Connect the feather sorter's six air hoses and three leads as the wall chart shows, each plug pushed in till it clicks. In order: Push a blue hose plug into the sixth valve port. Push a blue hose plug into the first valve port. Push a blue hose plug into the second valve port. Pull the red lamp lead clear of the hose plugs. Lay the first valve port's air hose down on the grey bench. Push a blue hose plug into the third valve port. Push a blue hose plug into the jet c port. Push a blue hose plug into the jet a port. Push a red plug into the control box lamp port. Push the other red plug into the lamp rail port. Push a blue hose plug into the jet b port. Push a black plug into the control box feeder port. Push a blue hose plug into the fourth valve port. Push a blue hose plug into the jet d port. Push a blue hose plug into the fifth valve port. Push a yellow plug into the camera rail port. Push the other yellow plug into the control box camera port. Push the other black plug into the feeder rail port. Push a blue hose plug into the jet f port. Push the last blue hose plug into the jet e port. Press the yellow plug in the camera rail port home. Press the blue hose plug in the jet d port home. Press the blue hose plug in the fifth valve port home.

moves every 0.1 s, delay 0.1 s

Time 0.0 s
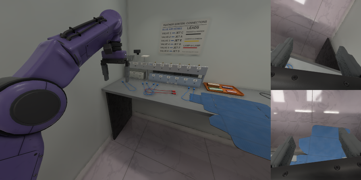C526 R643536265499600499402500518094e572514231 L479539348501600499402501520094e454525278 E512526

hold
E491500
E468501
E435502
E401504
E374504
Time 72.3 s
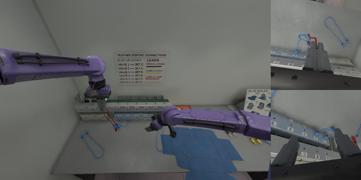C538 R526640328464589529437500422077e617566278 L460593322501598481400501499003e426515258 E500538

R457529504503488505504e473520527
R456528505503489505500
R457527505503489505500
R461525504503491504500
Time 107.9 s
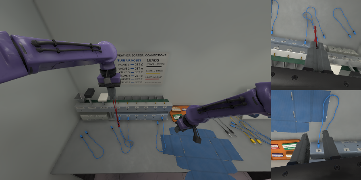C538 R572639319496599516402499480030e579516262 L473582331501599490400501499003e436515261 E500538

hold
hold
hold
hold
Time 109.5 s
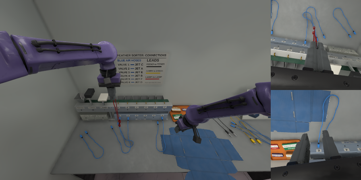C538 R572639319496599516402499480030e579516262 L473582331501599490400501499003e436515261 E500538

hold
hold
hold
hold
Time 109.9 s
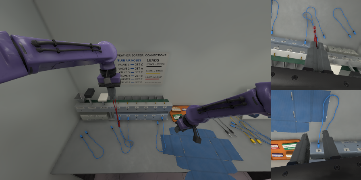C538 R572639319496599516402499480030e579516262 L473582331501599490400501499003e436515261 E500538

hold
hold
hold
hold
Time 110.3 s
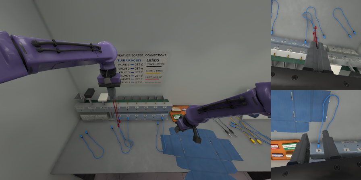C538 R572639319496599516402499480030e579516262 L473582331501599490400501499003e436515261 E500538

hold
hold
hold
hold
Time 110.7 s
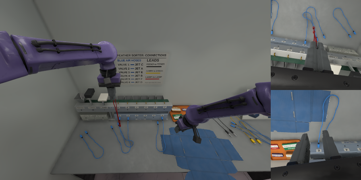C538 R572639319496599516402499480030e579516262 L473582331501599490400501499003e436515261 E500538

hold
hold
hold
hold
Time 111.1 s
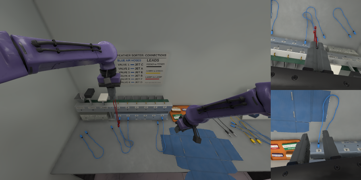C538 R572639319496599516402499480030e579516262 L473582331501599490400501499003e436515261 E500538

hold
hold
hold
hold
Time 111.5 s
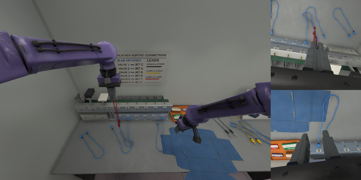C538 R572639319496599516402499480030e579516262 L473582331501599490400501499003e436515261 E500538

hold
hold
hold
hold
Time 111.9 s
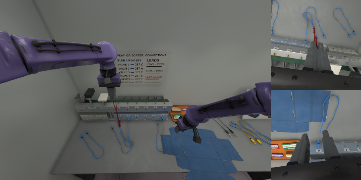C538 R572639319496599516402499480030e579516262 L473582331501599490400501499003e436515261 E500538

hold
hold
hold
L497500501500497500500
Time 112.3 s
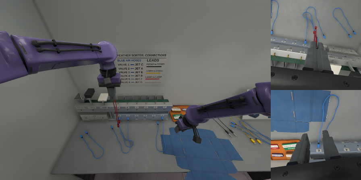C538 R572639319496599516402499480030e579516262 L473582331501599490400501499003e436515261 E500538

L493500503501494500500
L488502504501490500500
L485503505502488501500
L482504506502485501500
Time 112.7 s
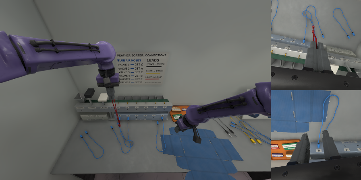C538 R572639319496599516402499480030e579516262 L471582332502600490400501492003e435515261 E500538

L481504508503483501500
L479505508502481501500
L479505507502481501500
L480505506502481501500
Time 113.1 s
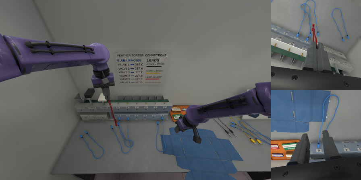C538 R572639319496599516402499480030e579516262 L464584335502600493404500472003e435514260 E500538

L481505506502482501500
L481506507502482501500
L481506507502482501500
L481506507502481501500
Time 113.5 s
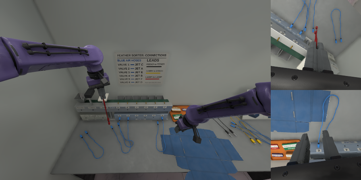C538 R572639319496599516402499480030e579516262 L456586337502600496413500450003e435514259 E500538

L482506506502481501500
L483507506501481501500
L483508506501481501500
L483508506501481500500
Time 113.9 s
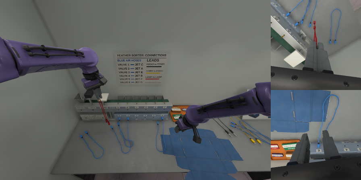C538 R572639319496599516402499480030e579516262 L449588339502600499428500431003e436514259 E500538

L484508506501482500500
L485508505501482500500
L485508505500482501500
L486509505500481500500
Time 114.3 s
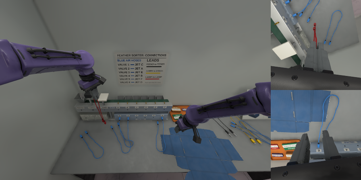C538 R572639319496599516402499480030e579516262 L443592341502600500446501416003e437514260 E500538

R500500500 L486509505500481500500e500503506
L486510505501481500500
L486510504501482500500
L487510503501482500500
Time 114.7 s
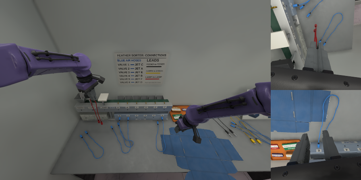C538 R572639319496599516402499480030e579516262 L438595343502600500468501405003e437515262 E500538

L488510503500481500500
L489511503500481501500
L489512504500481501500
L489513504500482500500
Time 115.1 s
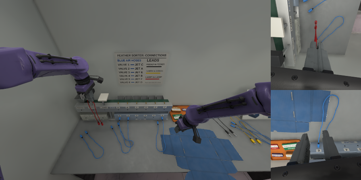C538 R572639319496599516402499480030e579516263 L433599344502600501492501400003e439517265 E500538

L489512504500482500500
L489513504500481500500
L490513504500481500500
L491513503501481500500
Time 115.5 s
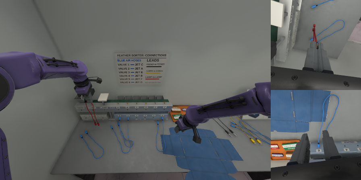C538 R572639319496599516402499480030e579516262 L429604346501600501515501401003e440518268 E500538

L491513503501482500500
L491511502500484500500
L492510502500486500500
L494508502500489500500
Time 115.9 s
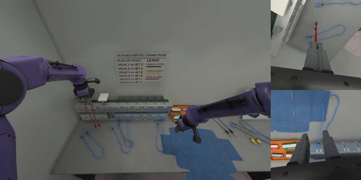C538 R572639319496599516402499480030e579516263 L426608347501600502537501407003e441520271 E500538

L497506502500492500500
hold
L499501500
hold
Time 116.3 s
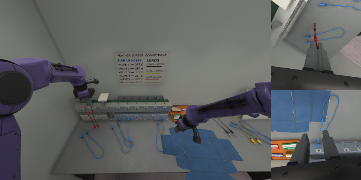C538 R572639319496599516402499480030e579516262 L424611347501600502548501412003e441522272 E500538

hold
L500500499
hold
hold
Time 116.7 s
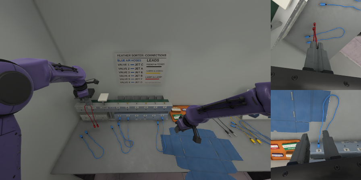C538 R572639319496599516402499480030e579516263 L424611347501600502548501412003e441522272 E500538

hold
hold
hold
hold
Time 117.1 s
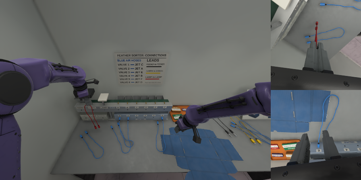C538 R572639319496599516402499480030e579516263 L424611347501600502548501412003e441522272 E500538

hold
hold
hold
hold
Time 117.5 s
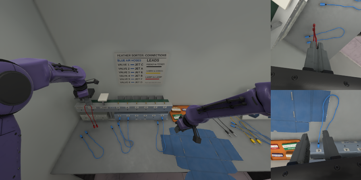C538 R572639319496599516402499480030e579516263 L424611347501600502548501412003e441522272 E500538

hold
hold
hold
hold
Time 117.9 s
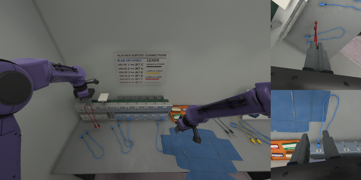C538 R572639319496599516402499480030e579516263 L424611347501600502548501412003e441522272 E500538

hold
hold
hold
hold
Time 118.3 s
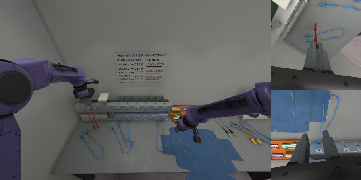C538 R572639319496599516402499480030e579516263 L424611347501600502548501412003e441522272 E500538

hold
hold
hold
hold
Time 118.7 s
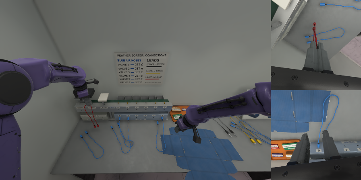C538 R572639319496599516402499480030e579516263 L424611347501600502548501412003e441522272 E500538

hold
hold
hold
hold
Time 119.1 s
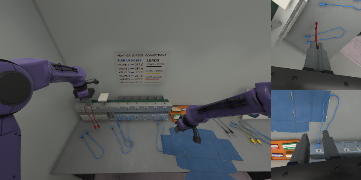C538 R572639319496599516402499480030e579516263 L424611347501600502548501412003e441522272 E500538

hold
hold
hold
hold
